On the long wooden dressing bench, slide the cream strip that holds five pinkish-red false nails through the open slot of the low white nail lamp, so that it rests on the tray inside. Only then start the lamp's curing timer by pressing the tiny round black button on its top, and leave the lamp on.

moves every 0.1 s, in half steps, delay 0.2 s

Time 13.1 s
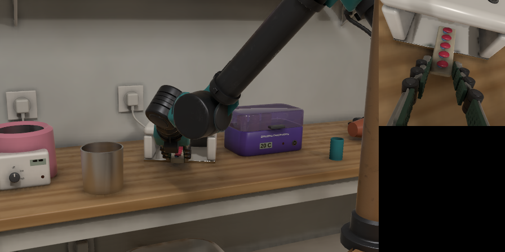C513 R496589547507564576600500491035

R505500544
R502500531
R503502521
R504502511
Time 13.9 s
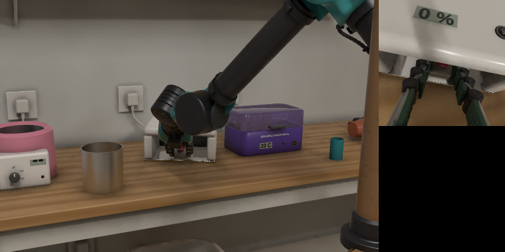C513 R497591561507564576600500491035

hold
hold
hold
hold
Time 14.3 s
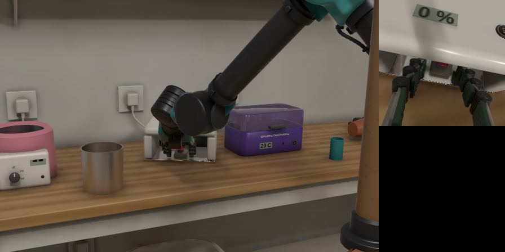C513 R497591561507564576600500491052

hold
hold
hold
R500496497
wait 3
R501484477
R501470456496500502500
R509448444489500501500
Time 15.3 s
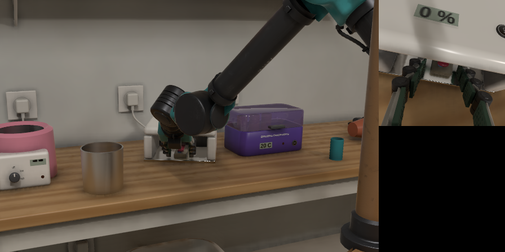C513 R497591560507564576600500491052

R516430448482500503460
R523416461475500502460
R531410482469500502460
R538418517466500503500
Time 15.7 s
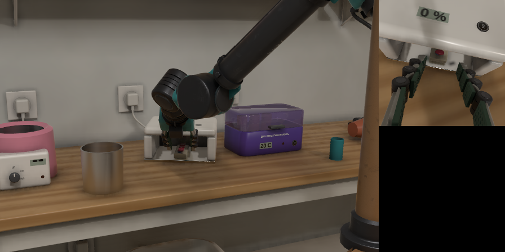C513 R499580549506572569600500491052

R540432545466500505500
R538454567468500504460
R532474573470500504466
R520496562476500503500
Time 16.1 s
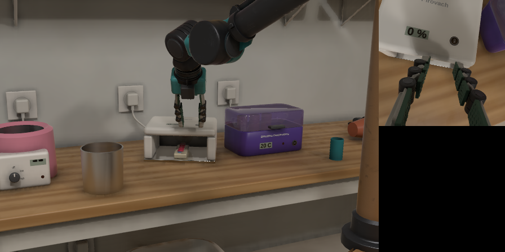C513 R507564554505587549600500491027

R512506545485500503500
R506506524493500502500
hold
hold
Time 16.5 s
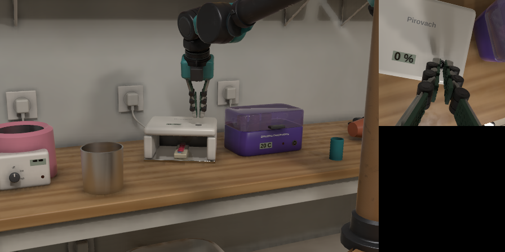C513 R510564566503594534600500491000

hold
R500496497
hold
hold
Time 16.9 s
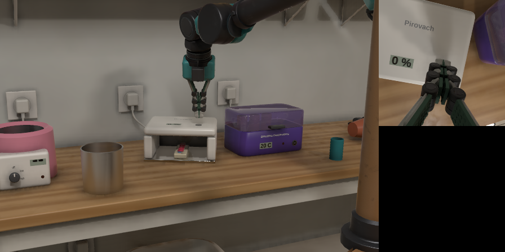C513 R510564567503594534600501491000

R501496498
hold
R501502498
R500510500498500499500
R499516502
R500516500
R500514497
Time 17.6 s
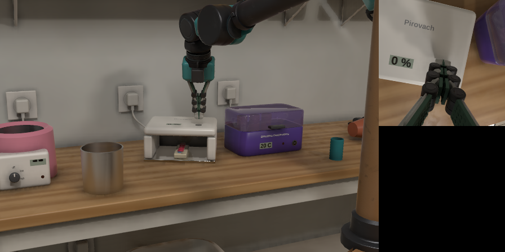C513 R510566567503594534600500491000

R500512497
R501506498
R501502498
hold
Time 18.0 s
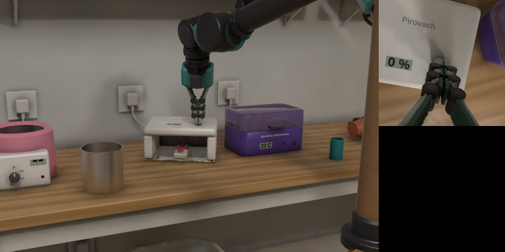C513 R510569567503594534600500491000

hold
R501476490
R500450479500500500540
R498432456500500500540
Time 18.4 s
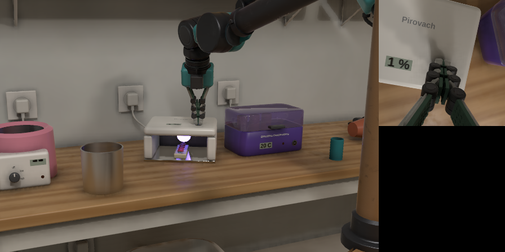C513 R510569567503594534600500491000

R495430438500500500540
R494436424500500500540
R495446420500500500540
R496460431500500500540
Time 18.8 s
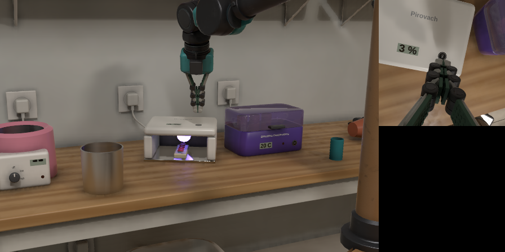C513 R509556557503594534600500491000

R496472446500500500540
R498484469500500500540
R500492487500500500540
R501498498500500500540
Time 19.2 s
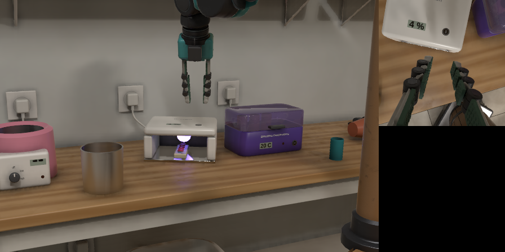C513 R508548544503594534600500491040

R501498498500500500540
R501496498500500500540
R501496498500500500527
hold
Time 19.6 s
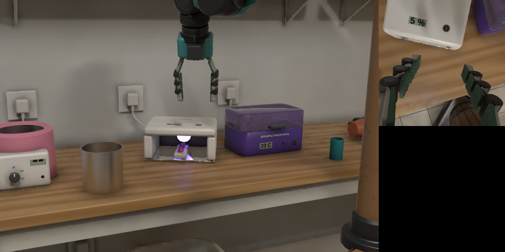C513 R508548544503594534600500491084

hold
hold
hold
hold
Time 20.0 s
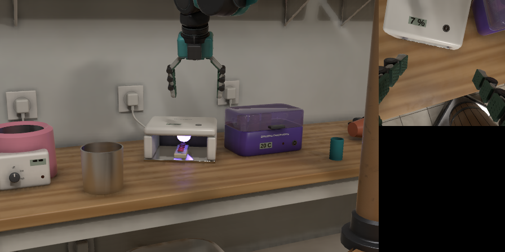C513 R508548544504594534600500491104

hold
hold
hold
hold
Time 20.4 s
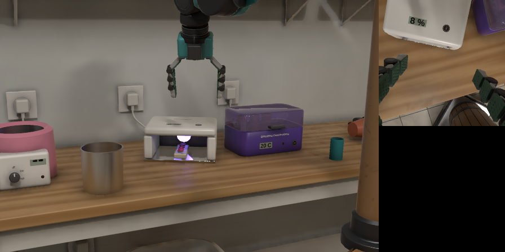C513 R508548544504594534600500491104

hold
hold
hold
hold
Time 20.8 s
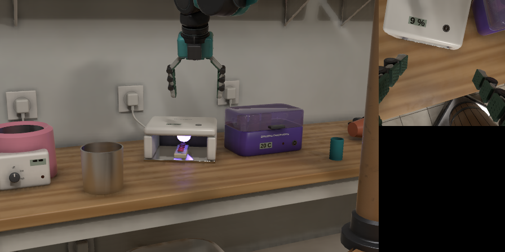C513 R508548544504594534600500491104

hold
hold
hold
hold
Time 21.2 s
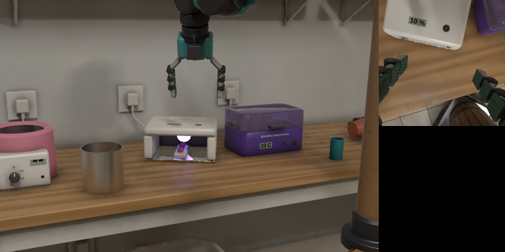C513 R508548544504594534600500491104

done
